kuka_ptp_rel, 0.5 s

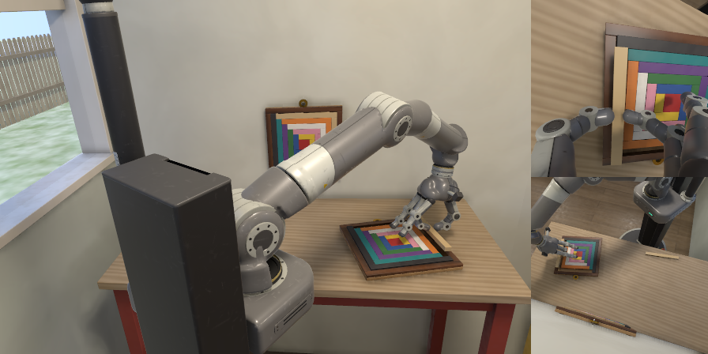R joints 16 64 15 55 -41 88 -167, 721 -122 901, -20 0 -98, -73 67 15, 12, tips 0 -20 158, 30 106 171, 0 15 160, -30 108 170. Torso joints 805. Base. Camera -383 -481 1573, 66 63 -40, 67 -74 -6

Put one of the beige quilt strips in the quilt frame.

PTP_REL {A1 0.37, A2 -0.31, A3 0.06, A4 2.76, A5 0.50, A6 -3.27, A7 1.96}
GRIP(0.0)
